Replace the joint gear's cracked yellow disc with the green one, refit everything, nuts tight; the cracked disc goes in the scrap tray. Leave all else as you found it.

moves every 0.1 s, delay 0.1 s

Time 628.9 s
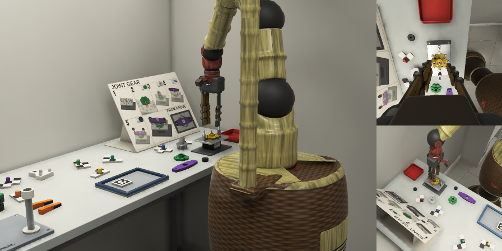C514 R522620735500600500579500439042e542485654

R501510499
R501516499
R500517500500501500471
R500515499
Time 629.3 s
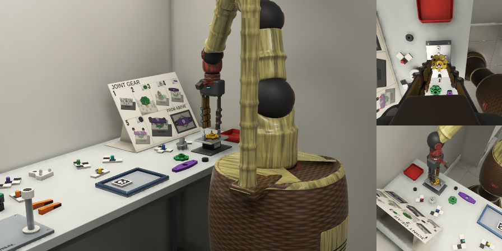C514 R522625735500600500579500439042e541488657

R500511498
R500505498
hold
hold
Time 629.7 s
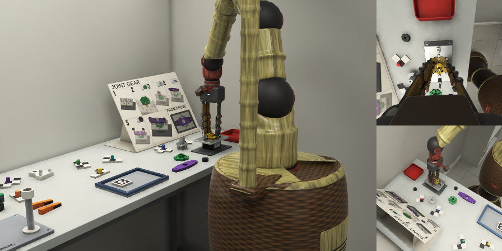C514 R522630735500600500579500439034e541490659

hold
hold
hold
R500497499
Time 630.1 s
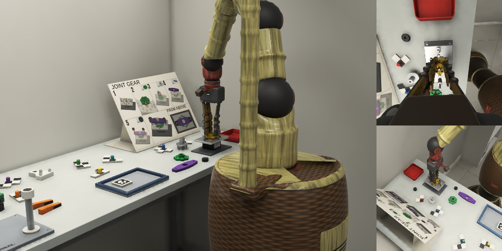C514 R522629735500600500579500439023e541490659

R500495498
R500488498
R500481498
R500476499
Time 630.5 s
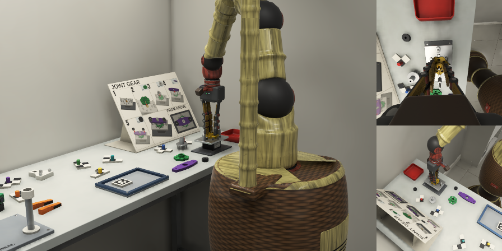C514 R522627735500600500579500439023e542488656

R501476500
R507474507
R513474517
R522481530
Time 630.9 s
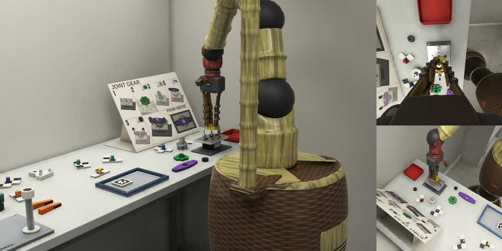C514 R524616737500600501579500439023e544485655

R530491540500501500500
R534496545
R534498545500501500500
R532502544501502500500
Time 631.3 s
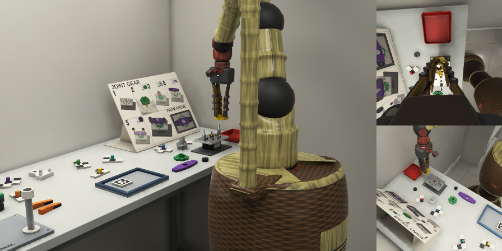C514 R536613755499600499578500438023e549492666

R530508541
R524521532
R516531521501501499500
R507531509
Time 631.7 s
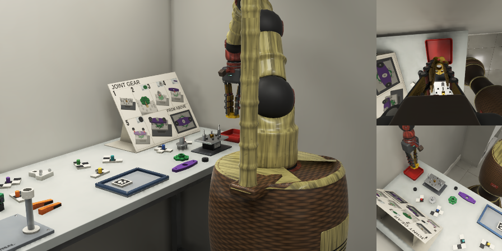C514 R548620771499600499577500436023e553505678

R502521502
R500509498
R500502497
hold
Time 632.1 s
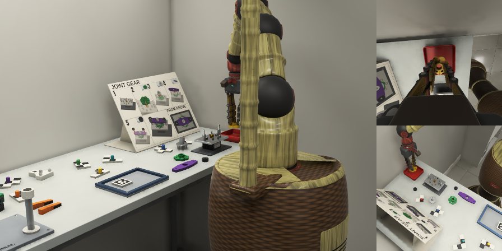C514 R549628773500600500577500436023e554507680

hold
hold
hold
R501504499
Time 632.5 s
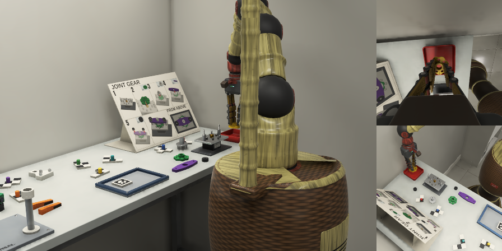C514 R549628773500600500577500436023e554508680

R501510500
R501517500
R501519500501500500500
R501518499
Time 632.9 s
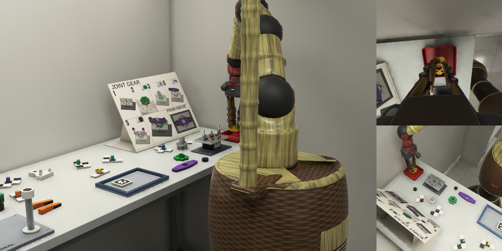C514 R549634773500600499577500436023e554512683

R500512499
R500508499
R500508498
R500505498
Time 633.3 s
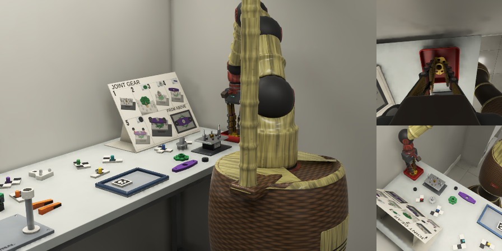C514 R549640773500600500577500436023e554514684

hold
hold
R500500498500500500511
hold
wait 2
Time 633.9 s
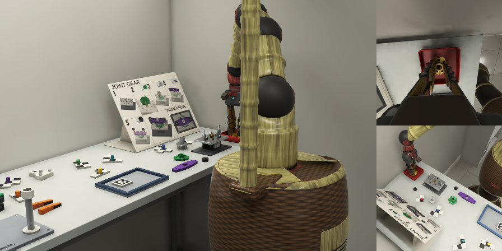C514 R549641773500600500577500436023e554515684

hold
hold
hold
hold
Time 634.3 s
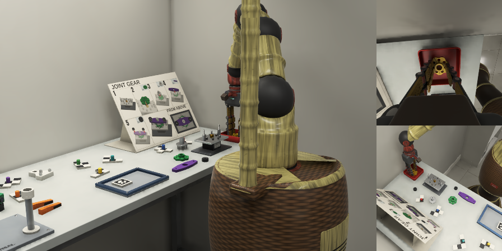C514 R549642773500600500577500436034e554515684

hold
hold
R500488499500500500510
R500477498
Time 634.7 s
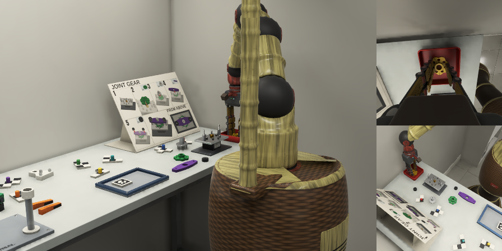C514 R549641773500600500577500436034e554514684

R498463495
R494456490
R485453482
R477460471
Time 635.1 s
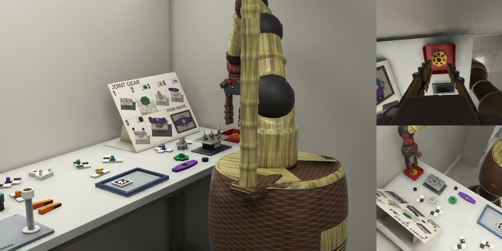C514 R546624769500600500577500436044e552503677

R469472463
R465483459
R463492456
R464496456
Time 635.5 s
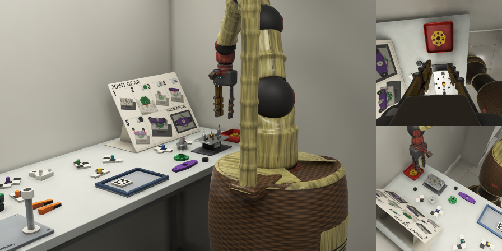C514 R534616755500600501577500436044e548493667

R464498455
R463498455
R463499454499501500500
R463499455
